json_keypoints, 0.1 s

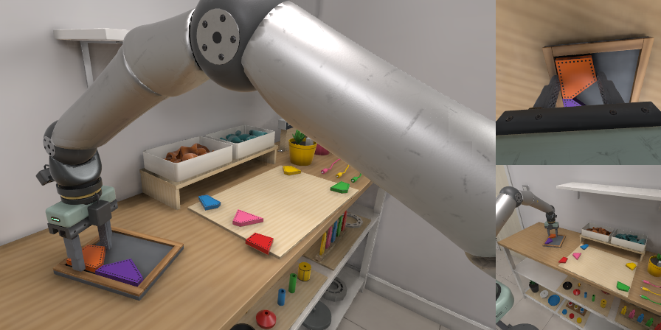R 688 115 31, 0 0 -100, 35 -94 0, 57. Base. Camera 178 301 401, 57 -74 -36, -79 -62 3
{"arm": {"points": [688.5, 114.8, 150.8, 675.0, 151.3, 30.9, 701.9, 79.0, 30.7]}, "base": [0.0, 0.0, 0.000]}

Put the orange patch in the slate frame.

{"arm": {"points": [688.4, 116.8, 150.9, 675.3, 152.0, 31.0, 701.3, 82.3, 30.8]}}
